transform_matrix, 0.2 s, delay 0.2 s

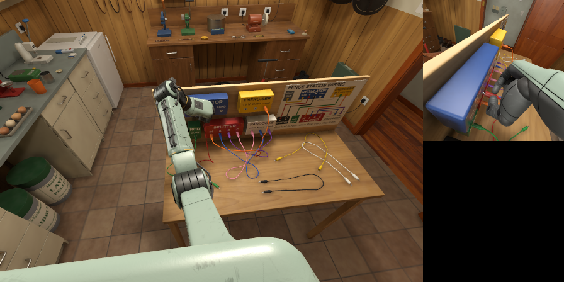R 77 753 262, 2 36 -93, 100 -5 0, 0, tips 22 42 128, 24 66 131, 8 54 76, -13 51 68. Base. Head 83 48. Camera 39 78 847, 8 66 -74, 99 -12 0
matrix: 0.043 0.999 0.016 0.077 0.931 -0.045 0.362 0.753 0.362 -0.001 -0.932 0.262; gripper: 0.000; thumb: 0.022 0.042 0.128; index: 0.024 0.066 0.131; middle: 0.008 0.054 0.076; ring: -0.013 0.051 0.068
base: 0.000 0.000 0.000
head: 1.452 0.839

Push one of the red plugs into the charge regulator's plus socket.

matrix: 0.044 0.999 0.016 0.077 0.932 -0.047 0.360 0.757 0.361 -0.001 -0.933 0.262; thumb: 0.025 0.054 0.122; index: 0.027 0.055 0.124; ring: -0.013 0.052 0.068
